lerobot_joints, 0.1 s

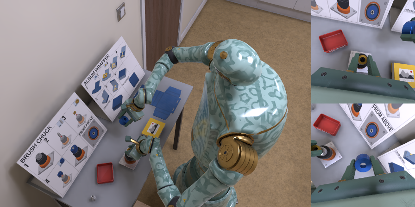R joints 53 37 -77 109 51 -82 -131, 487 -120 943, 54 15 -83, 66 -69 30, 43. L joints 37 25 -70 106 35 -79 -109, 446 25 906, 56 -28 -78, -44 -90 0, 25. Torso joints 429. Base. Camera 298 652 2137, 2 -60 -80, -100 -4 1
{"right_j1.pos": 52.7, "right_j2.pos": 37.5, "right_j3.pos": -76.8, "right_j4.pos": 109.2, "right_j5.pos": 50.8, "right_j6.pos": -81.7, "right_j7.pos": -130.6, "right_grip.pos": 39, "left_j1.pos": 37.3, "left_j2.pos": 24.8, "left_j3.pos": -70.4, "left_j4.pos": 106.0, "left_j5.pos": 34.7, "left_j6.pos": -79.2, "left_j7.pos": -109.1, "left_grip.pos": 23, "t1.pos": 429.3, "forward.pos": 0.0, "left.pos": 0.0, "turn_left.pos": 0.0}

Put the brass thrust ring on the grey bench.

{"right_j1.pos": 52.6, "right_j2.pos": 37.4, "right_j3.pos": -76.8, "right_j4.pos": 109.1, "right_j5.pos": 50.7, "right_j6.pos": -81.7, "right_j7.pos": -130.6, "right_grip.pos": 30, "left_j1.pos": 37.4, "left_j2.pos": 28.8, "left_j3.pos": -68.3, "left_j4.pos": 109.5, "left_j5.pos": 37.5, "left_j6.pos": -79.4, "left_j7.pos": -110.7, "left_grip.pos": 0, "t1.pos": 430.0, "forward.pos": 0.1, "left.pos": -0.1, "turn_left.pos": 0.0}
